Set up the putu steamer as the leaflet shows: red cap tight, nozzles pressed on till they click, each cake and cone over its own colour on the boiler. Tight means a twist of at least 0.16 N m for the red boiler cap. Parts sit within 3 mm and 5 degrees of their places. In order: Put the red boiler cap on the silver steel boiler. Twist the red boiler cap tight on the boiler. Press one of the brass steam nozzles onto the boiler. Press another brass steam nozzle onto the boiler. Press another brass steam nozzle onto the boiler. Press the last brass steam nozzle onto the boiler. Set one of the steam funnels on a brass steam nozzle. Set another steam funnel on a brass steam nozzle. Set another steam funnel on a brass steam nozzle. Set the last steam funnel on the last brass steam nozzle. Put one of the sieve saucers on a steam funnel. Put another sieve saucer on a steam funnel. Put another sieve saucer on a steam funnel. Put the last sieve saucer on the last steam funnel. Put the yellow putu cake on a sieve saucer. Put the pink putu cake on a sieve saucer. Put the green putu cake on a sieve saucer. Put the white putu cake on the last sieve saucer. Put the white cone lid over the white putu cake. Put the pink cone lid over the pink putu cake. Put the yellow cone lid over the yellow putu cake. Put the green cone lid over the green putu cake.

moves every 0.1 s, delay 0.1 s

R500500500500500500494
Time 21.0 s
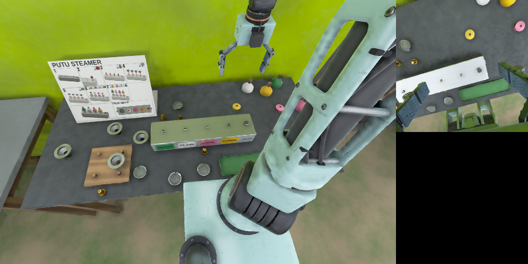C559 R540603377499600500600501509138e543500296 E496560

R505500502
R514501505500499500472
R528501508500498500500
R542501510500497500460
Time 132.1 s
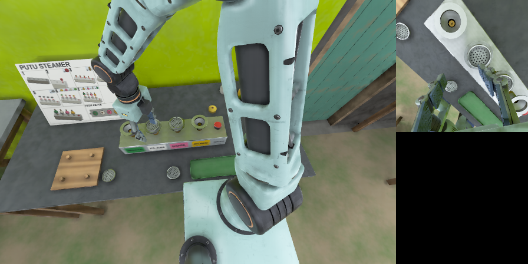C559 R446631328500600499531501595071e505505299 E496560

R447502467500495501505
R448503467500495501500
R450510469500495501500
R452519471500495501500
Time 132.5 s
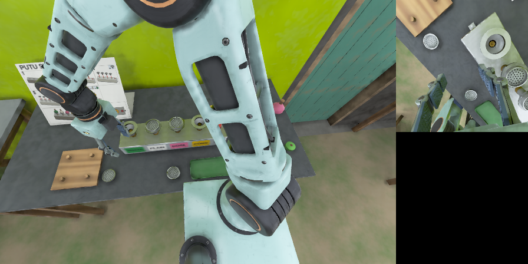C559 R424632314500600499524501597071e491512300 E496560

R454530473500495501505
R460539476500496501497
R470547482500496501500
R481553490500496501500
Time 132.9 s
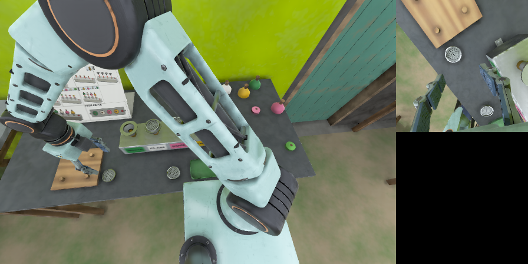C559 R406646302501600499518501598073e473525300 E496560

R491548496
R498536499500499502500
R501521501500499502500
R502509501
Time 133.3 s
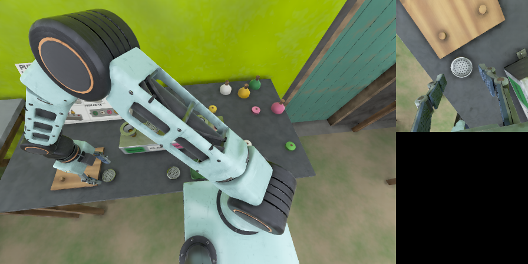C559 R402663300501600499515501599073e466534301 E496560

hold
R500499500500500500500
hold
R500500500
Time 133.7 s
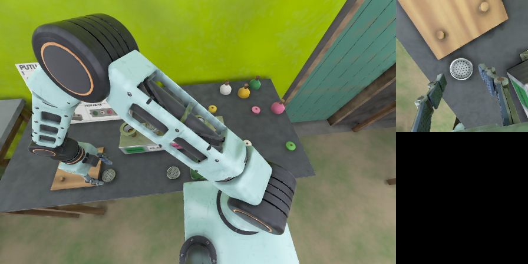C559 R402665300500600499514501599073e466535301 E496560

R501504500
R500511500
R500516499
R500519499
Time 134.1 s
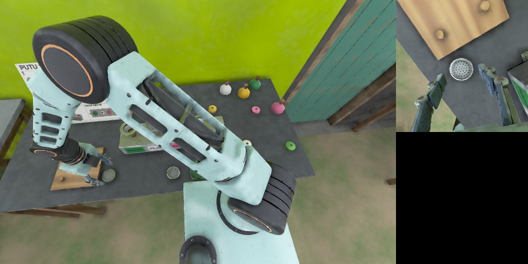C559 R402667300500600499514501599073e465536302 E496560

R500516500
R500512500
R500506500500500500482
hold
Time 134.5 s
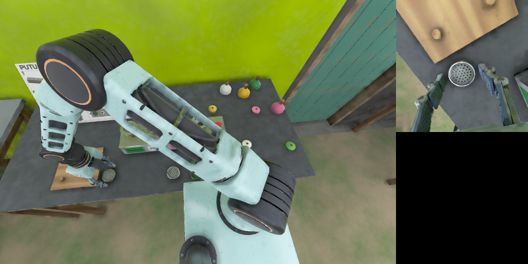C559 R402674300500600499514501599073e462540302 E496560

hold
hold
hold
hold
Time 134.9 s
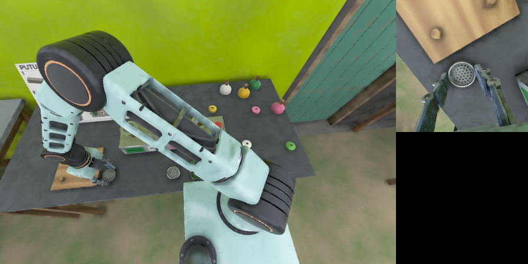C559 R402675300500600499514501599056e462540302 E496560

R500495500
R500487500
R500473501
R501457503
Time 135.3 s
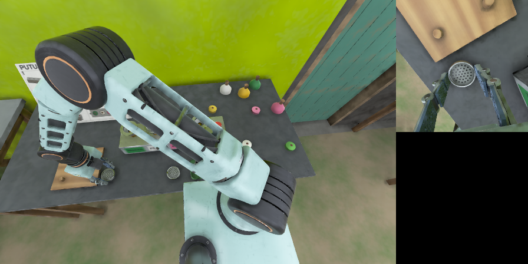C559 R403669300500600499514501599056e464536302 E496560

R504447506
R507444510
R511448518
R516452527
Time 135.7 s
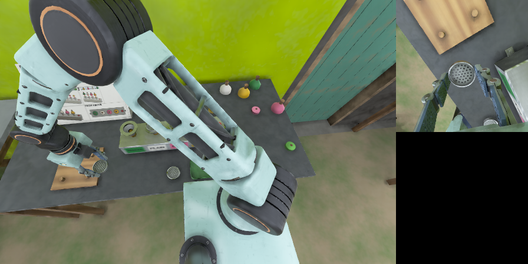C559 R404648304500600499514501599056e473526301 E496560

R522462535
R528476542
R530489547
R530496551
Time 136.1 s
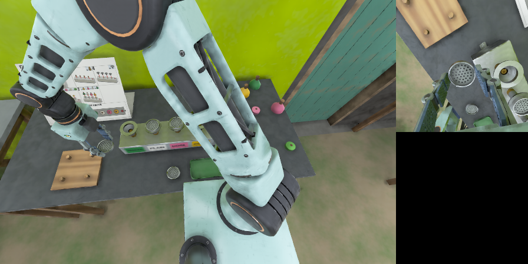C559 R416634323500600499514501599056e488516306 E496560

R528500547e519501520
R525502542
R518505531
R509509516
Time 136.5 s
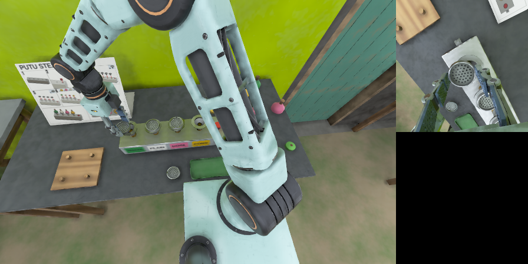C559 R426635340500600498514502599056e495517313 E496560

R503509506
hold
R500501500
hold
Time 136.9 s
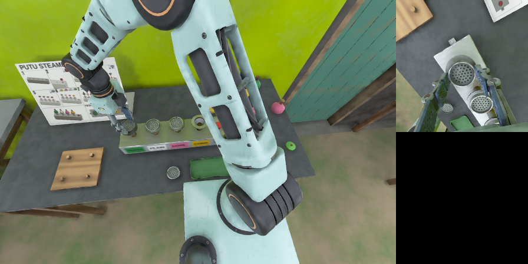C559 R427637342500600499514501599056e494518315 E496560

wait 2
R500501500
R499503499
R499504499
R500505500
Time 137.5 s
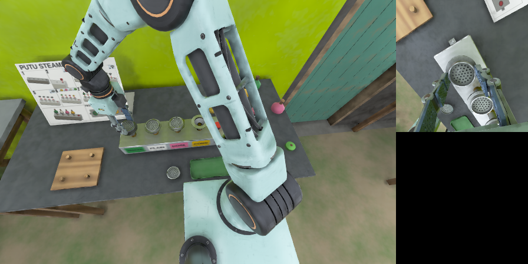C559 R427638342500600499514501599056e494519315 E496560

R500505500
R500504500
hold
hold
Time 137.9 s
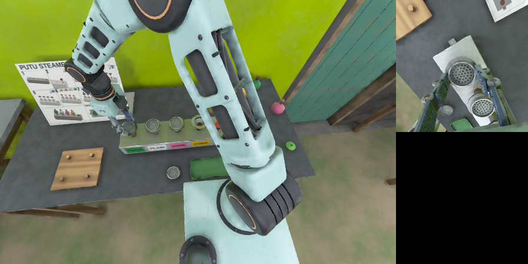C559 R427640342500600499514501599056e493519315 E496560

hold
R500500500500500500511
hold
hold
hold
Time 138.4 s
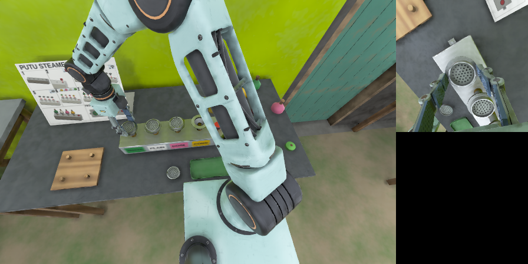C559 R427640342500600499514501599067e493519315 E496560

R500496499
R502488497
R510484490
R522487480500500499500
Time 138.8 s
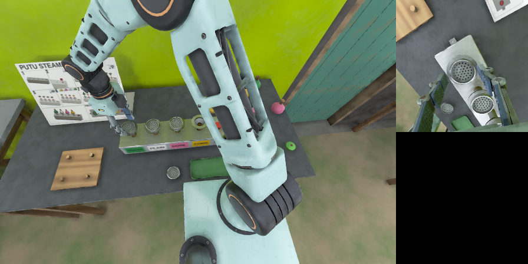C559 R429636340500600499514501599067e496516313 E496560

R533491471500500498503
R540496465499500497500
R543500463499500497500
R546503462499500497500
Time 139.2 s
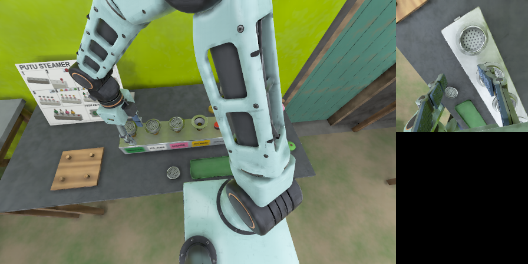C559 R445634326503600499514501599070e505507302 E496560

R547507461499500496503
R544513462499500496500
R539523467499500496500
R535536473499500497500
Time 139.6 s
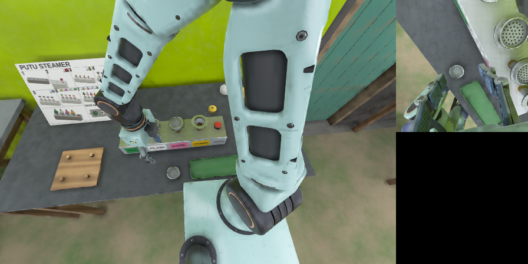C559 R462638312507600499514500599073e511502294 E496560

R526545481499500497500
R516550489499500497500
R508545494499500498500
R503532496
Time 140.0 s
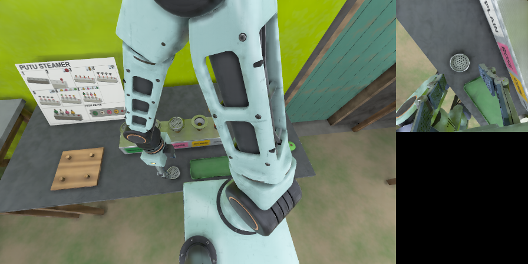C559 R472658305511599497514501599073e502507299 E496560

R501517498
R499507500
hold
hold
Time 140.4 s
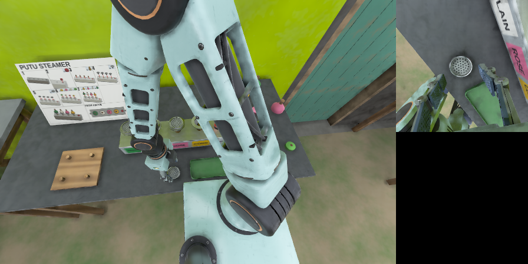C559 R473665304511599497514501599073e493512303 E496560

R500499500500500499500
hold
R500500500500500500500
R500504499
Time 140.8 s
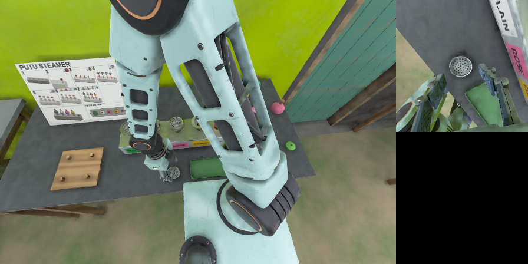C559 R472665304512599497514501599073e493512303 E496560

R500511499
R499517499
R499519500
R500517500
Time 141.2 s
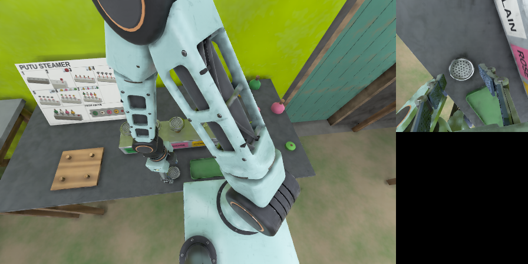C559 R472671304512599497514501599073e487517304 E496560

R500511500
R500506500500500500481
hold
hold
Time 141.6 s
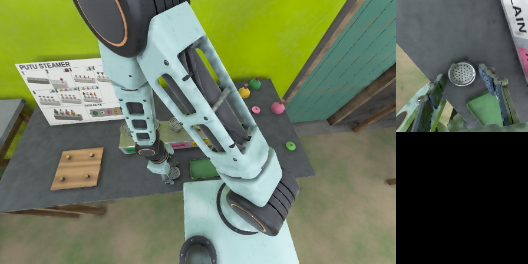C559 R472674304512599497514501599068e483519305 E496560

hold
hold
hold
R500494500
R500484500
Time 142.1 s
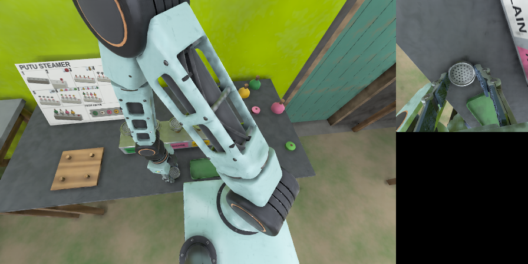C559 R472674304512599497514501599057e484518305 E496560

R501470501
R501456502
R504447507500500500500
R508443514
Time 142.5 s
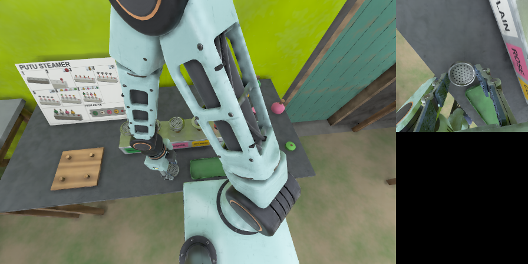C559 R473659304512599498514501599057e502507300 E496560

R514446524
R520454533
R526467541
R531482548
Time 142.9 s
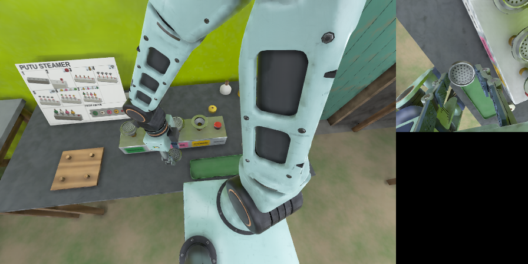C559 R479637316511599498514501599057e519499289 E496560

R534492553
R533497553
R530499550
R527501545
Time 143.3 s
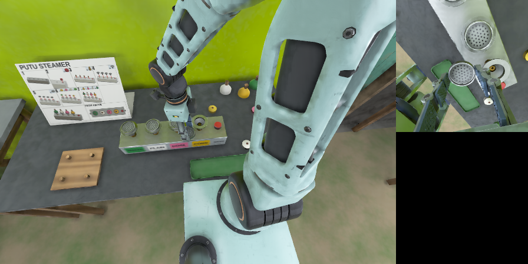C559 R493634338511599497514502599057e524500296 E496560

R521504534
R513509519
R505509507
hold
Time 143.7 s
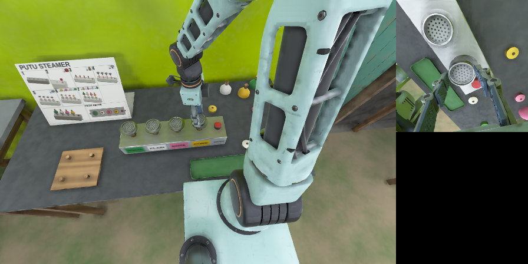C559 R501636350512599497514502599057e525503302 E496560

hold
hold
hold
R500501501
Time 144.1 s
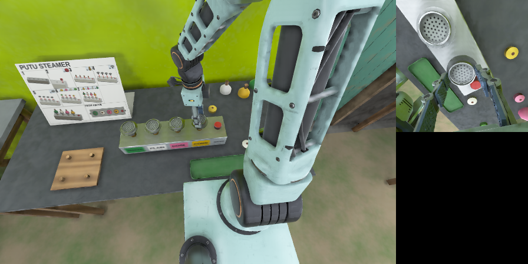C559 R501637350512599497514501599057e525503302 E496560

R500502501
R500503501
R500504500
R500504500
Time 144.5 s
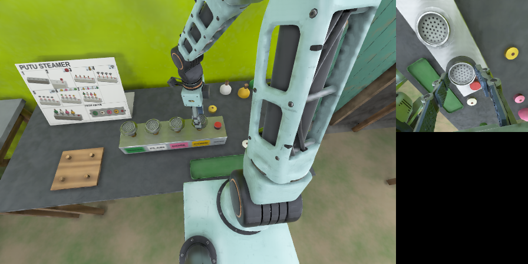C559 R501638351512599497514501599057e525503304 E496560

R501504500
R501504500
R500503500
hold
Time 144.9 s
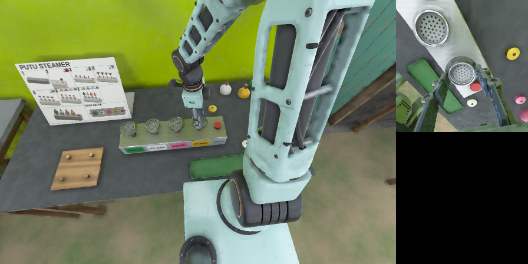C559 R501640350512599497514501599057e525504305 E496560

hold
hold
R500500500500500500510
hold
hold
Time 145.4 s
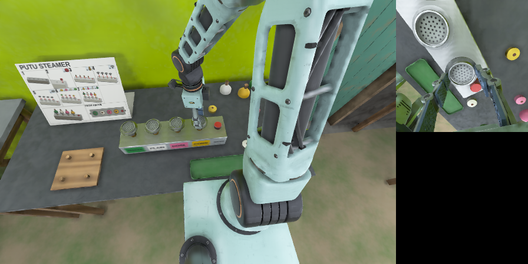C559 R501640351512599497514501599064e524504305 E496560

hold
R501496501
R501488503
R505485513500500501500
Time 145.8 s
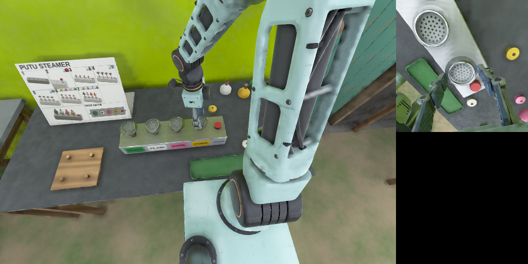C559 R501638351512599497514501599067e525503303 E496560

R513487528500500502500
R519492543500500502497
R523498551500500503500
R525505553501500503495
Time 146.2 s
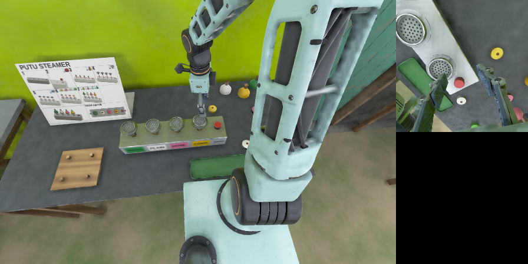C559 R508634368508600497514502599064e529506310 E496560

R526511554501500503500
R523522549501500503500
R517535540502500503500
R512546529502500503500
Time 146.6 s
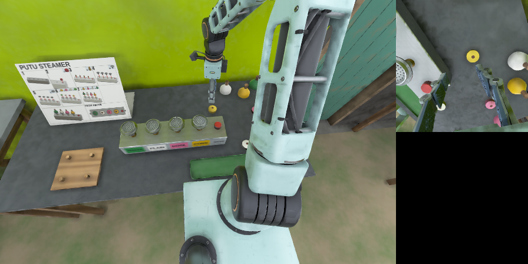C559 R518643388504600497514502599062e535517326 E496560

R508552518502500503500
R504547509502500502500
R500534503
R498520501
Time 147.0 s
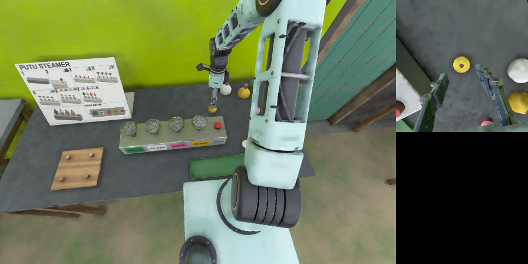C559 R520662394500600498514502599062e537528337 E496560

R499509500
hold
hold
R499499500500500501500
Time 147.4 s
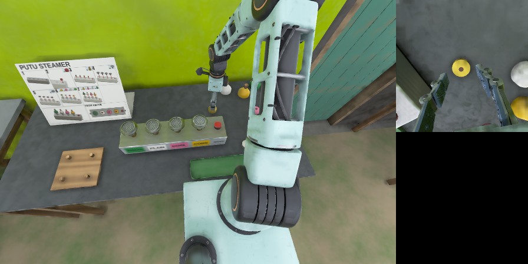C559 R520664394501600499514501599062e537529338 E496560

hold
hold
R499508499
R499515499
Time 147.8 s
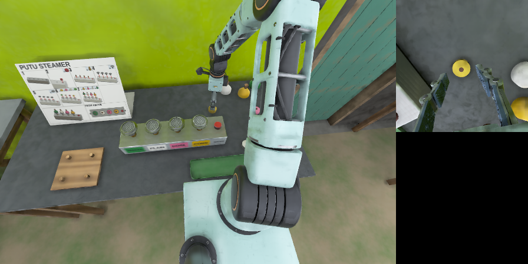C559 R519665394500600499514501599062e537530338 E496560

R499519500
R499520500
R499516500
R500510500501500500480
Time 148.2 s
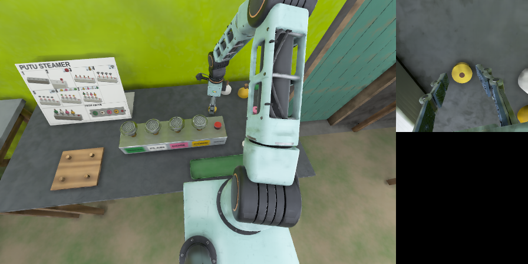C559 R519673393500600499514501599062e536535342 E496560

hold
hold
hold
R500499500
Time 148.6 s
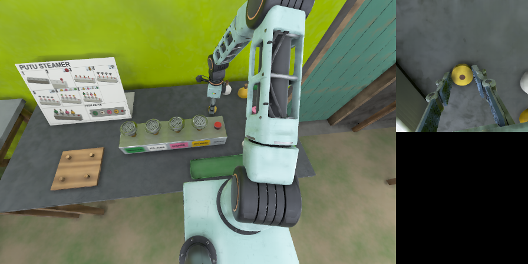C559 R519674393500600500514500599044e536535342 E496560

R500491500
R499480499500500500497
R499465498
R498454496
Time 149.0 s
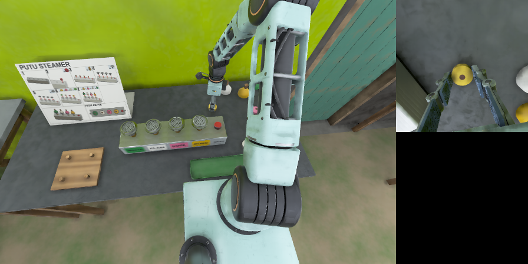C559 R519666393500600500514500599044e537530338 E496560

R497447494
R494445488499500500500
R491448480
R487453472
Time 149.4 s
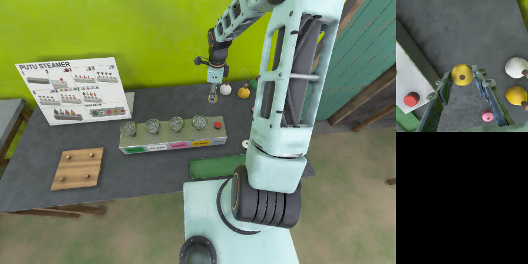C559 R516643388500600500514500599044e537516324 E496560

R482463461
R478476452
R476488446
R476497447
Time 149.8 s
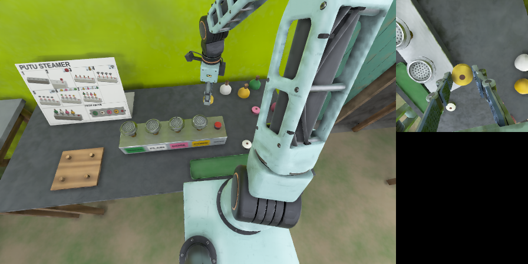C559 R509631371500600500514500599044e534506310 E496560

R480502453
R485505461
R491508475
R496510488
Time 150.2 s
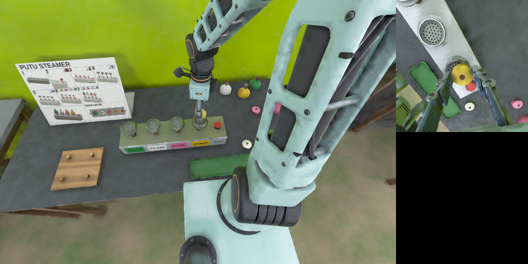C559 R501633352500600500514500599044e530500297 E496560

R499507497
hold
hold
hold
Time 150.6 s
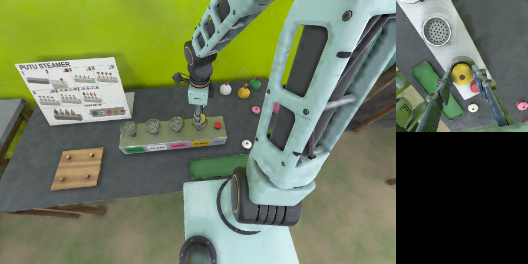C559 R501635351500600499514501599044e530501298 E496560

hold
R499501500
R499502500
R499503500
R499505500
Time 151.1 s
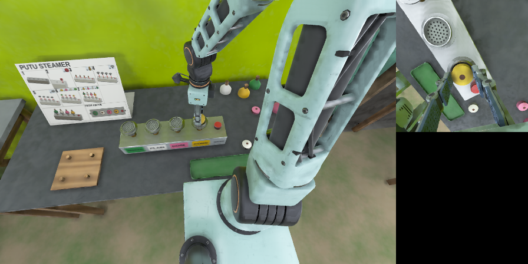C559 R501636351500600499514501599044e530501299 E496560

R500506500
R500506501
hold
R500501500
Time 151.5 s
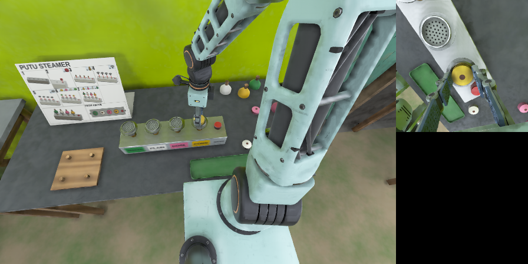C559 R501638351500600499514501599044e529502301 E496560

hold
hold
R500501500500500500510
hold
R500500500
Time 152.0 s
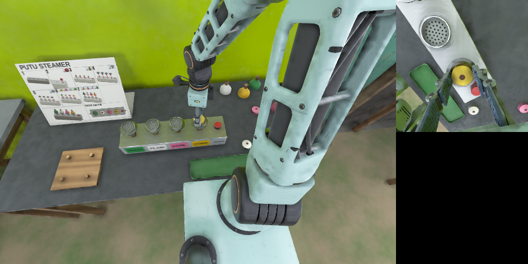C559 R501638351500600499514501599054e529502301 E496560

hold
R501495500
R502487501
R511482506
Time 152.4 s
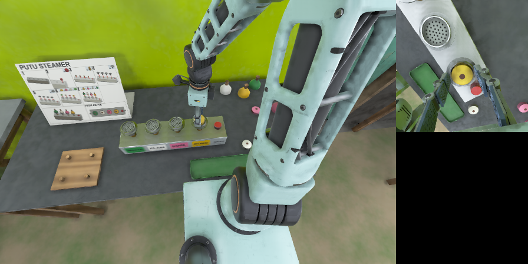C559 R501636351500600499514501599054e530501299 E496560

R525483513500500500504
R540489521
R550495526
R555499529
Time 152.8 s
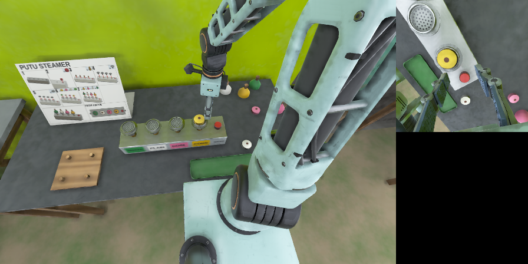C559 R517630359499600499514501599058e535500298 E496560

R556501528
R557501528
R557502527
R558502528501500499505
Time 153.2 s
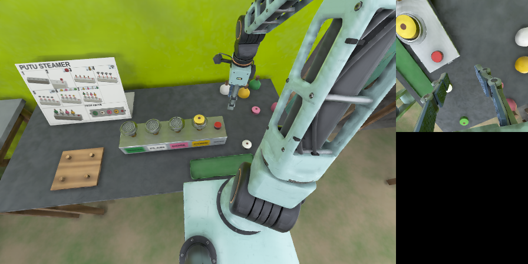C559 R541631372499600499514501599058e544504305 E496560

R557503529
R555508530
R552517528500500499497
R547529525
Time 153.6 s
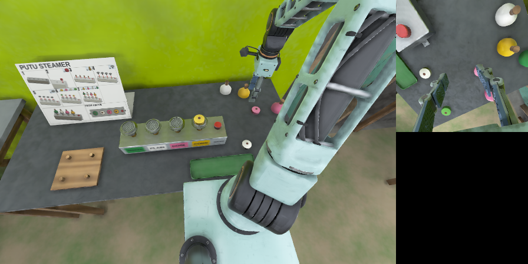C559 R562633383499600499514501599063e552509312 E496560

R541541521
R530550517
R517554511
R508548505
